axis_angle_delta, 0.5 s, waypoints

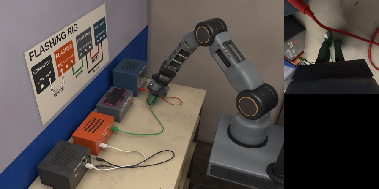R 526 -180 22, 33 31 -89, -64 -61 -45, 17. Base. Camera 161 939 871, 29 -77 -57, -94 -35 0

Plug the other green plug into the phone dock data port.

position: 0.2 0.2 -0.2; rotation: -0.28 0.95 -0.12 0.1; gripper: 1.6
base: 0.0 0.0 0.0
